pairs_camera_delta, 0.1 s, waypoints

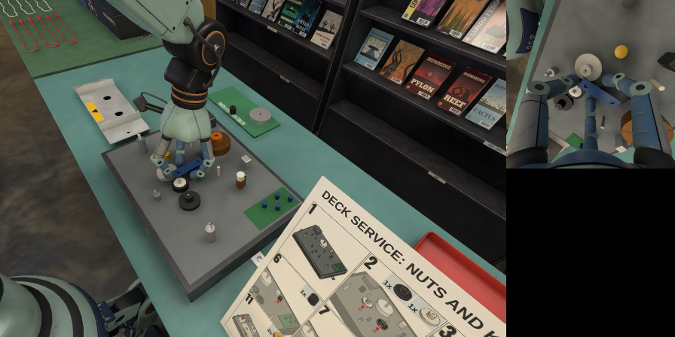R -148 -1 554, -24 77 59, 67 -31 68, 40, tips 0 -28 147, 24 14 146, -24 14 146. Base. Camera 1295, 6 -66 -75

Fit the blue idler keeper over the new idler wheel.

position x=+0 y=+1 z=+0 rotation rx=-1.0 ry=-0.9 rz=+0.8 grip=-1 thumb thumb_x=+0 thumb_y=+0 thumb_z=+0 index index_x=+0 index_y=+0 index_z=+0 middle middle_x=+0 middle_y=+0 middle_z=+0 | base forward=+0 left=+0 turn_left=+0.0
